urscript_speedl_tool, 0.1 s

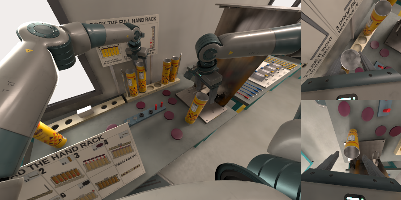R 287 370 383, 36 93 9, -26 0 97, 96. L -65 381 667, 11 94 32, 94 0 -33, 63. Base. Camera 624, 0 73 68, 100 0 0

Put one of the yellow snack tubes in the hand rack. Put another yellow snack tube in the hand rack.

speedl(in_tool([0.042, 0.001, 0.105, -0.03, -0.01, 0.02]), a=5) # right
rq_move(64) # right
speedl(in_tool([-0.025, -0.005, 0.067, 0.00, 0.00, 0.00]), a=5) # left
rq_move(146) # left
set_base([0.000, 0.000, 0.00])
